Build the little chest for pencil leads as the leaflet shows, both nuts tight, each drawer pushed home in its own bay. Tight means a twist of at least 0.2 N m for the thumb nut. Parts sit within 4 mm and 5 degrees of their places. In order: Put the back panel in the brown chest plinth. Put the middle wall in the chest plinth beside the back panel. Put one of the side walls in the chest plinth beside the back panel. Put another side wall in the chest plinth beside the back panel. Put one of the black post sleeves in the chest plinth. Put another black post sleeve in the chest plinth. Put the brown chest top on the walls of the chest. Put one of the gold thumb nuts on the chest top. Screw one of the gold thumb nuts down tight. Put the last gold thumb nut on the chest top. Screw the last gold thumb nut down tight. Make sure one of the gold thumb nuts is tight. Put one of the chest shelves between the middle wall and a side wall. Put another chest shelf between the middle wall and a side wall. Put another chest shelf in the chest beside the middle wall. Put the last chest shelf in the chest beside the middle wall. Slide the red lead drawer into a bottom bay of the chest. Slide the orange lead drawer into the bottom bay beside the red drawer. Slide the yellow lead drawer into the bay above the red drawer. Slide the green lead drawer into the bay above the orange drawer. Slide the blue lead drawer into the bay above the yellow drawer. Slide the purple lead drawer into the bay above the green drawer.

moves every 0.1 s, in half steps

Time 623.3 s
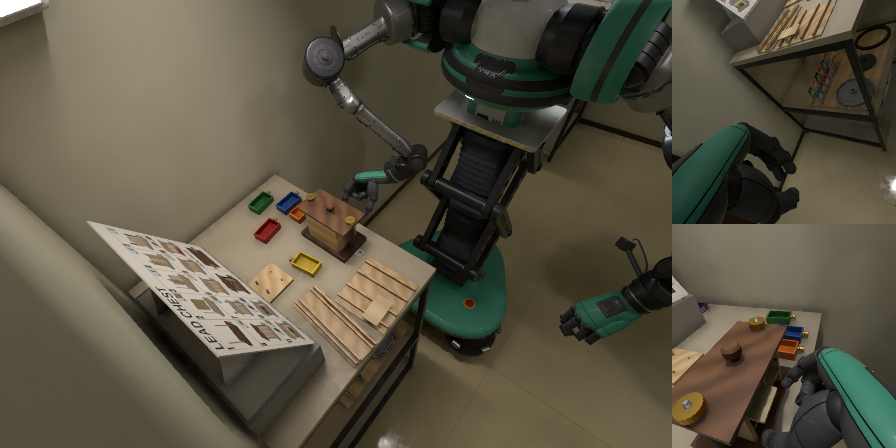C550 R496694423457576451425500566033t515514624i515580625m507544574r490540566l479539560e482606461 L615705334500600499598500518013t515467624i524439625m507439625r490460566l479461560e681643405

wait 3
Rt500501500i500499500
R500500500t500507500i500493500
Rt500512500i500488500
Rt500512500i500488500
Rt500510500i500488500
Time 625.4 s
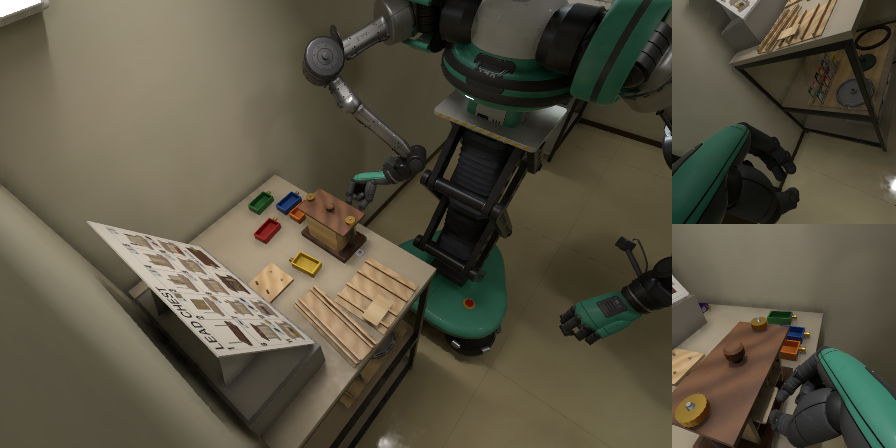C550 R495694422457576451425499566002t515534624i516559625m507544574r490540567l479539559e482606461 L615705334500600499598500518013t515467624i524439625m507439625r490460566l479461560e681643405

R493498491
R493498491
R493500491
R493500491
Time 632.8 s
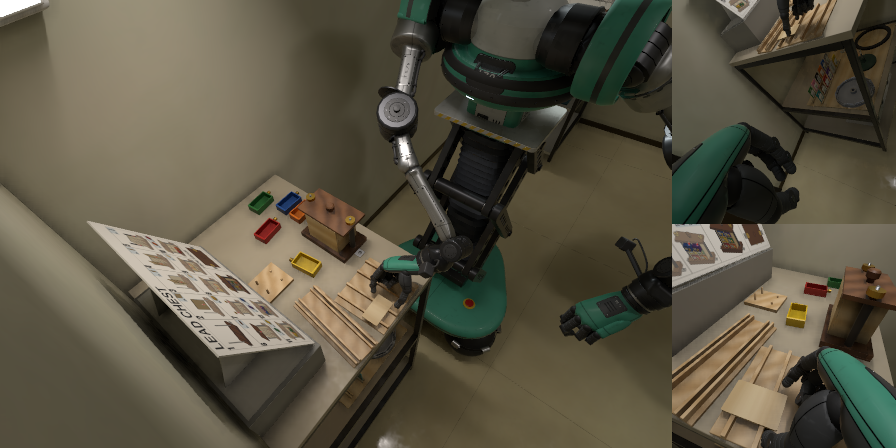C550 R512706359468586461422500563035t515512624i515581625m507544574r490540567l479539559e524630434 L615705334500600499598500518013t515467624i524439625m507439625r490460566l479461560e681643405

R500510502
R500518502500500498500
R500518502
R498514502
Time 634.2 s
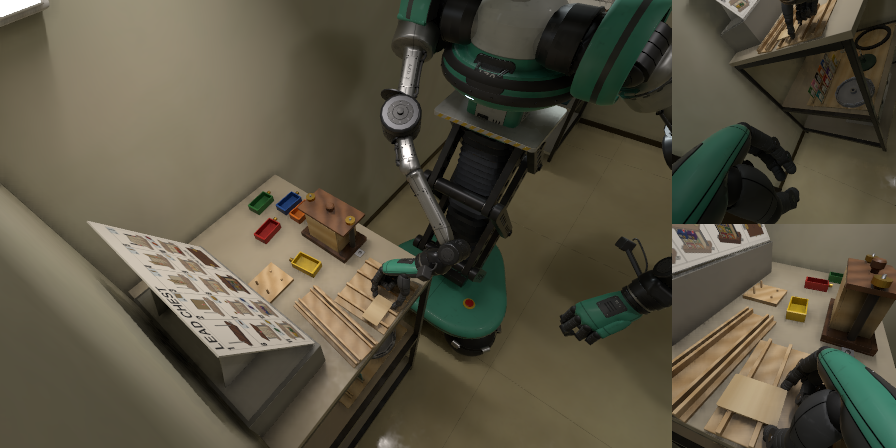C550 R512710359469587461422500563026t515518624i515575626m507544574r490540566l479539559e526632434 L615705334500600499598500518013t515467624i524439625m507439625r490460566l479461560e681643405

Rt501511498i501490498m500500497r500500497l501500497
Rt501511498m500500497r500500497l501500497
Rt500512498i501488498m500500497r500500497l501501497
Rm500500497r500500497l501500498
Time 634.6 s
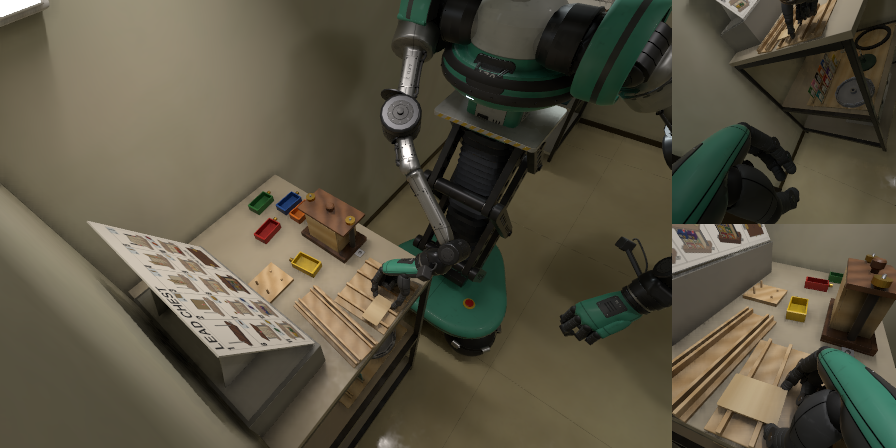C550 R512710359469587461422500563025t515519624i515574625m507544570r490540562l479540556e526632434 L615705334500600499598500518013t515467624i524439625m507439625r490460566l479461560e681643405

Rm500500497r500500497l500500498
Rt501512498m500500497r500500497l500500498
hold
Rm500500497r500501497l500501498
hold
Rm500500497l500501498
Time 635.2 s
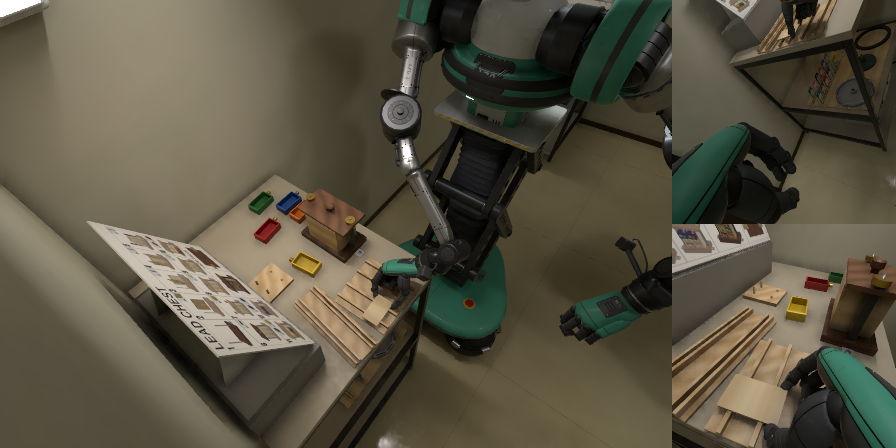C550 R512710359469587461422500563025t515519624i515574625m507544565r490541558l479540552e526632434 L615705334500600499598500518013t515467624i524439625m507439625r490460566l479461560e681643405

Rm500501498r500501499
R500496500
R500486502
R503476506m500500499r499501499l500501500e479502511
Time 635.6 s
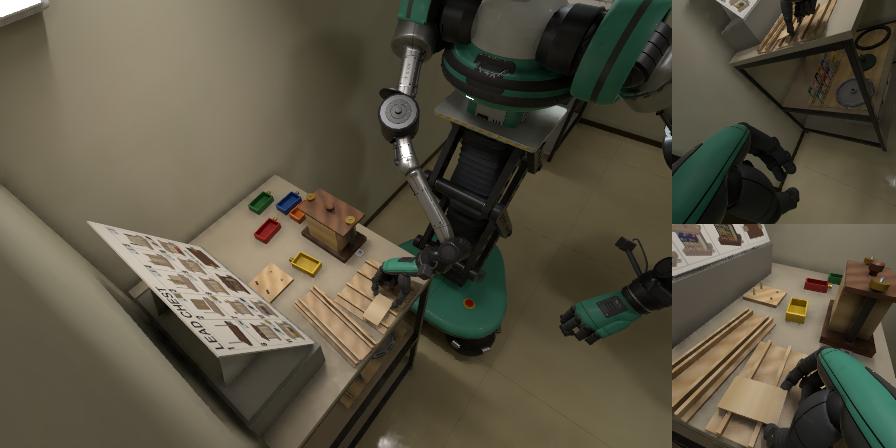C550 R512708360469587461422500563025t515519624i515574625m507545563r490542557l478541551e525631434 L615705334500600499598500518013t515467624i524439625m507439625r490460566l479461560e681643405

R504472514
R509474523498500502500
R512476531
R512480537498500502500
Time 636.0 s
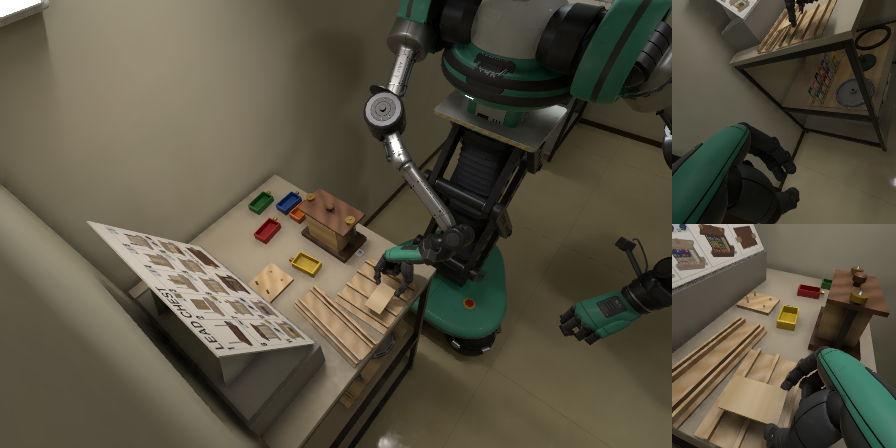C550 R514702365468586460422500563025t515519624i515574625m507545563r490542556l478542551e518631438 L615705334500600499598500518013t515467624i524439625m507439625r490460566l479461560e681643405

R515484543
R518488546496500502500
R517488544e471488511
R519488544498502502500e474478503
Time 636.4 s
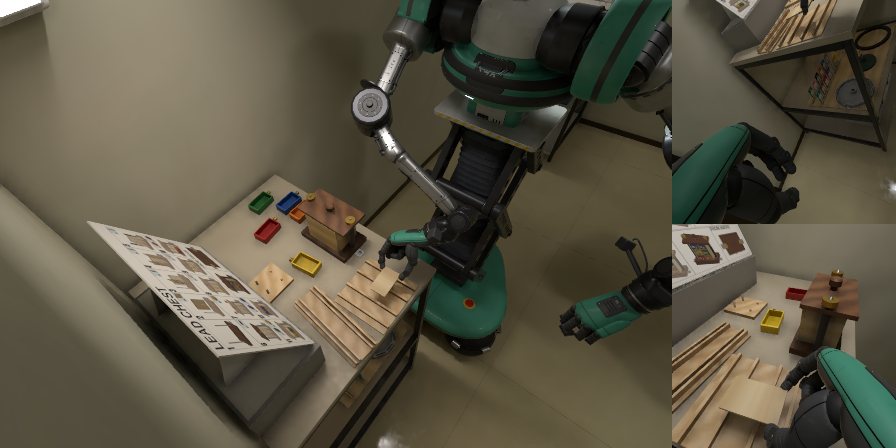C550 R518699375467584458422501563025t515519624i515574625m507545563r490542556l478542551e510630442 L615705334500600499598500518013t515467624i524439625m507439625r490460566l479461560e681643405

R517486544e476478503
R516488546500500500500e476478505
R514488547498500500500e478476503
R512490547e482476500
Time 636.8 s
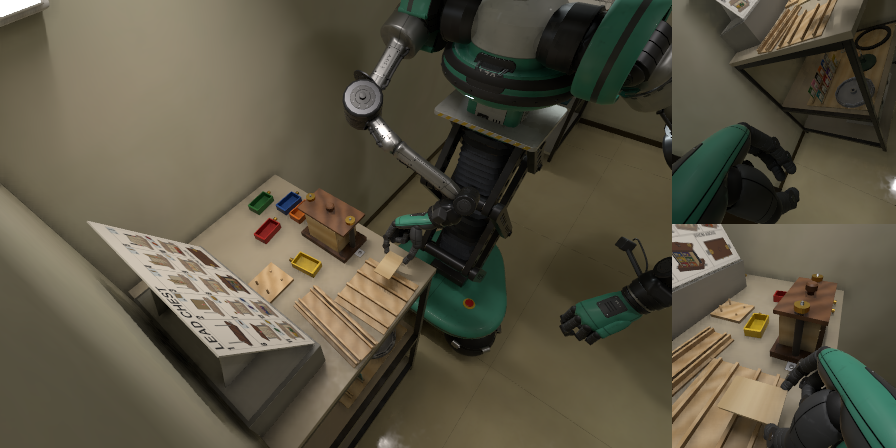C550 R521697385466583456422501563025t515519624i515574625m507545563r490542556l478542551e505625443 L615705334500600499598500518013t515467624i524439625m507439625r490460566l479461560e681643405

R510494547e484478500
R510494547e486476500
R510492547
R508490547e485490508
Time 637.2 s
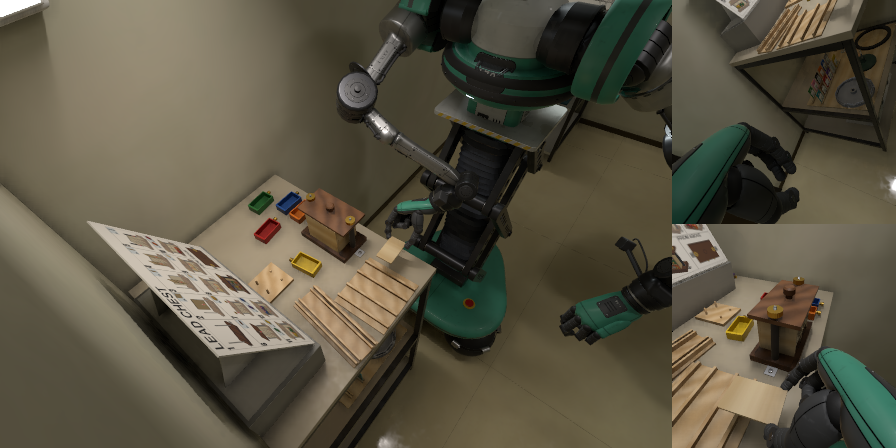C550 R524695395466583456422501563025t515519624i515574625m507545563r490542556l478542551e501621444 L615705334500600499598500518013t515467624i524439625m507439625r490460566l479461560e681643405

R506492550
R504492550500502500500
R504492548498502498500 L500498500
R500494548498502496500
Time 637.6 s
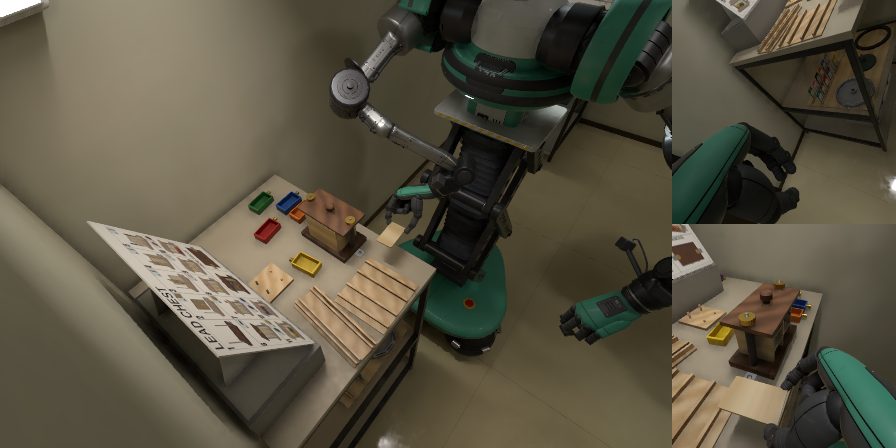C550 R524693406467583456422503563025t515519624i515574625m507545563r490542556l478542551e497620447 L615705334500600499598500518013t515467624i524439625m507439625r490460566l479461560e681643405

R494494549495502495500e470508540
R488494550493502495500
R486496550493502493500
R483496546493502493500
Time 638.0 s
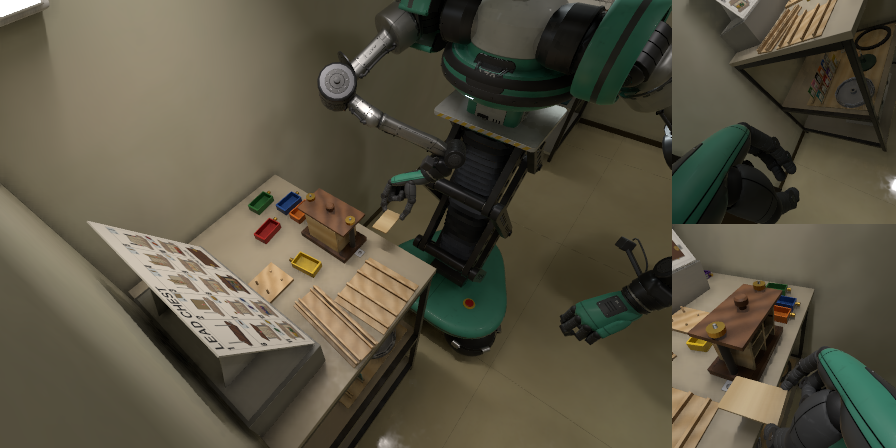C550 R522692417470583452424510564025t515519624i515574625m507545563r490542556l478542551e490620456 L615705334500600499598500518013t515467624i524439625m507439625r490460566l479461560e681643405

R483496542493502493500
R479496541493502493500
R470498538493502493500
R466498536493502495500
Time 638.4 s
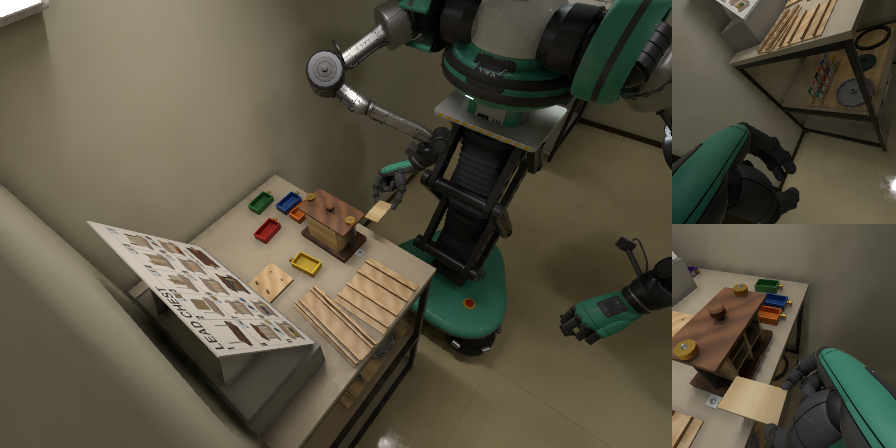C550 R517691425474581448425517564025t515519624i515574625m507545563r490542556l478542551e483617466 L615705334500600499598500518013t515467624i524439625m507439625r490460566l479461560e681643405

R464498535493500495500
R462498533493500495500
R462498533493502495500
R459498531493502493500
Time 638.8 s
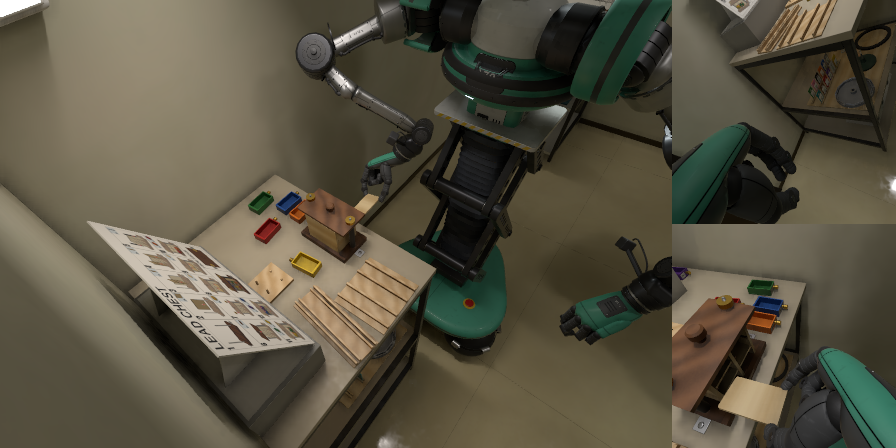C550 R508691432477579444427524564025t515519624i515574625m507545563r490542556l478542551e477612479 L615705334500600499598500518013t515467624i524439625m507439625r490460566l479461560e681643405

R460500533495502493500
R460502533495502495500
R459500529493502495500
R460500523
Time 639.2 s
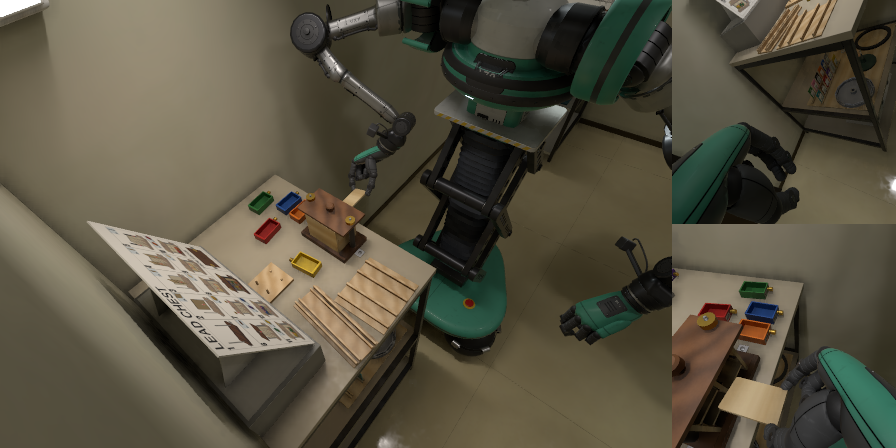C550 R499691439480578441429530563025t515519624i515574625m507545563r490542556l478542551e475606494 L615705334500600499598500518013t515467624i524439625m507439625r490460566l479461560e681643405

R466500518498500496500e504492568
R471500513498500498500
R479500507e507502541
R484498502
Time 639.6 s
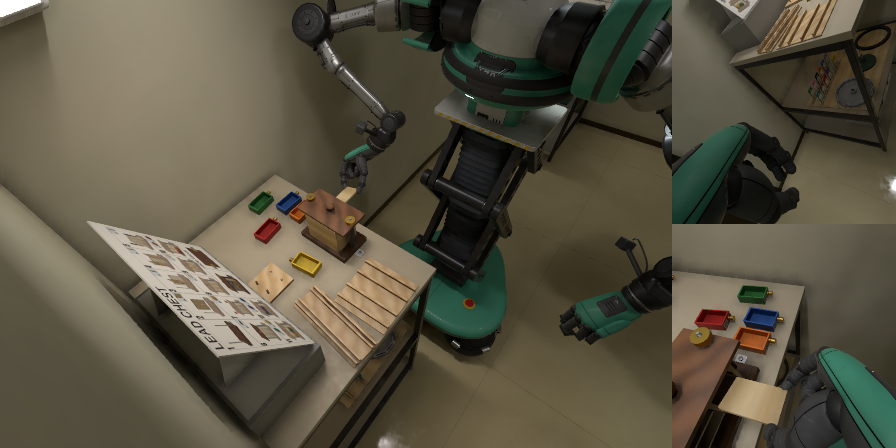C550 R494691441481577440429531563025t515519624i515574625m507545563r490542556l478542551e476605506 L615704334500600499598500518013t515467624i524439625m507439625r490460566l479461560e681643405

hold
hold
hold
R500500500
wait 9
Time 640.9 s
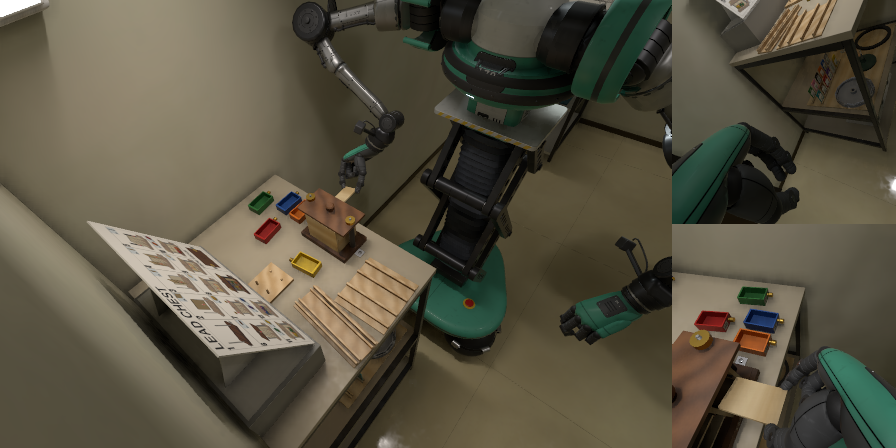C550 R493691441481577440429531563025t515519624i515574625m507545563r490542556l478542551e476604507 L615705334500600499598500518013t515467624i524439625m507439625r490460566l479461560e681643405

R500498496498502500500
R497498494496504500500
R497498494
R497500494
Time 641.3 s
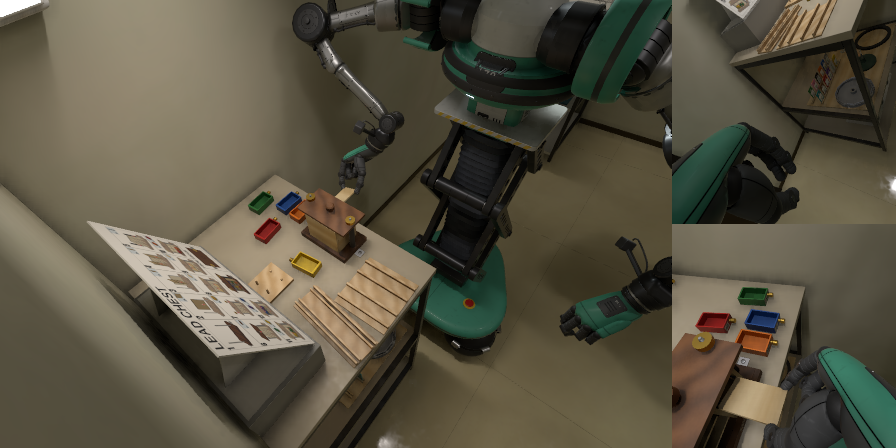C550 R493691440479576439430532564025t515519624i515574625m507545563r490542556l478542551e476605507 L615705334500600499598500518013t515467624i524439625m507439625r490460566l479461560e681643405

R495500493
R493500493
R493500493
R493500493
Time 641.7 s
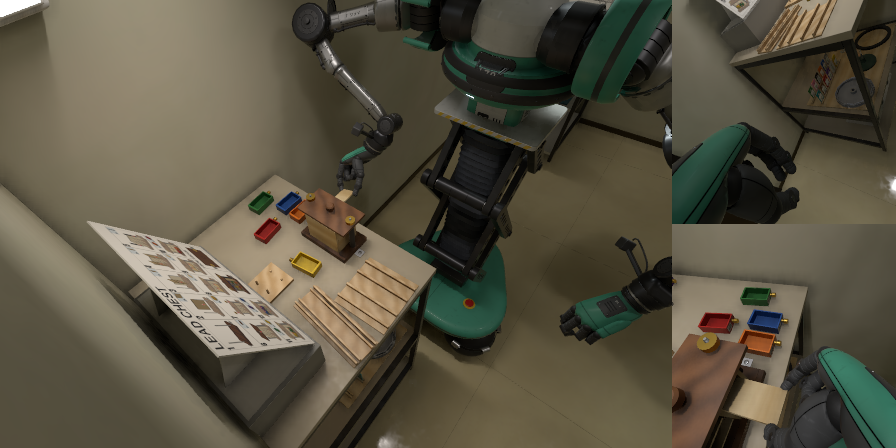C550 R491691438479576439430532564025t515519624i515574625m507545563r490542556l478542551e476605506 L615705334500600499598500518013t515467624i524439625m507439625r490460566l479461560e681643405

R495498493
R495498495
R496500497
hold
